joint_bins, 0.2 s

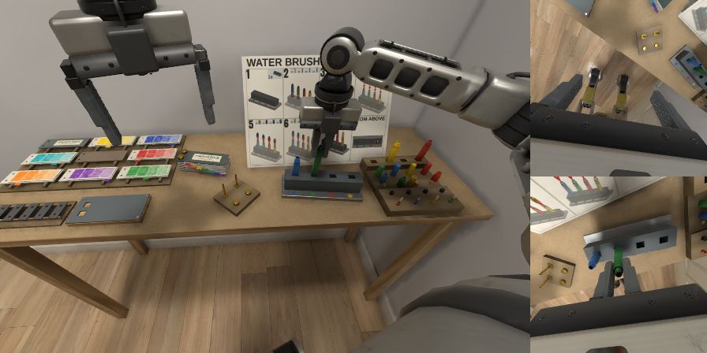R joints 76 64 -70 105 86 -99 68, 428 -313 130, 0 0 -100, -47 -88 0, 15. L joints 109 10 -80 85 108 -104 79, 403 -15 292, 0 0 -100, 0 -100 0, 110. Torso joints 372. Camera 114 -33 447, 65 -29 -71, -41 -91 0

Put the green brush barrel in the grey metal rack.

126 128 127 128 126 130 128 0 128 128 128 128 128 128 128 255 128
